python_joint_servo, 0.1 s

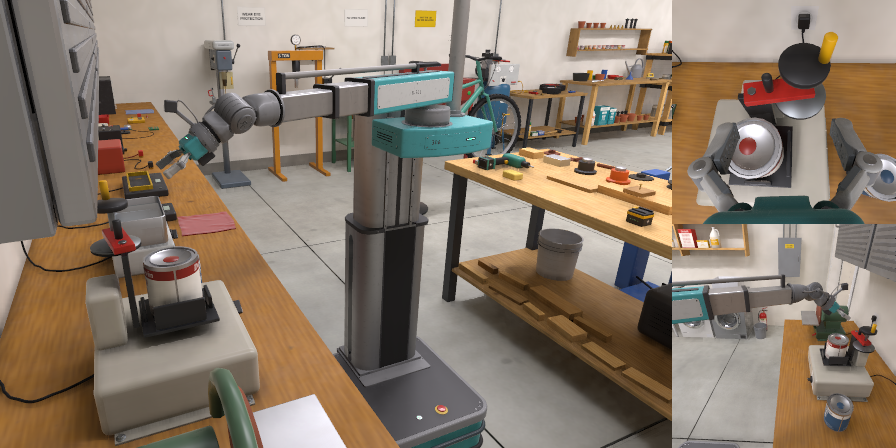R joints 68 104 146 -25 -37 30, 333 -841 429, 6 -84 -54, -100 -7 0, 70. Torso joints 936. Camera 1369 -914 699, -85 38 -37, 41 91 0
arm.servo_j([1.190, 0.104, 0.146, -0.436, -0.645, 0.528])
arm.gripper.move(0.070)
torso.move(0.936)

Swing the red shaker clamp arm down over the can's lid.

arm.servo_j([1.222, 0.109, 0.150, -0.469, -0.659, 0.570])
